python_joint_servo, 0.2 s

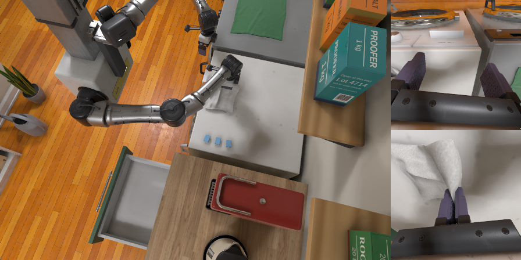R joints 92 -7 -85 53 89 -95 60, 597 108 943, 0 0 -100, 0 100 0, 4. L joints 119 60 -113 118 104 -86 43, 446 298 972, 0 0 -100, 19 98 0, 94. Torso joints 370. Base. Camera 598 -535 2036, -8 32 -94, 97 24 0
right.servo_j([1.612, -0.123, -1.480, 0.923, 1.551, -1.659, 1.048])
right.gripper.move(0.004)
left.servo_j([2.083, 1.048, -1.976, 2.054, 1.814, -1.497, 0.753])
left.gripper.move(0.094)
torso.move(0.370)
base.move(0.000, 0.000, 0.000)

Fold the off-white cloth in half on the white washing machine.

right.servo_j([1.662, -0.108, -1.440, 0.928, 1.573, -1.720, 1.042])
right.gripper.move(0.000)
